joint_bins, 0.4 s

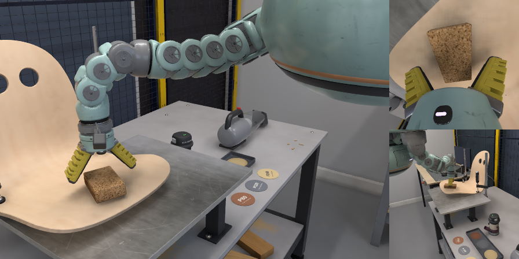R joints -48 19 -29 7 -23 -33 81, 222 432 251, -7 -5 -100, -30 95 -3, 87. Torso joints 737. Camera -492 372 631, 91 -18 -37, -19 -98 1

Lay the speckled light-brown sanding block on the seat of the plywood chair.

126 113 104 145 51 115 109 253 127
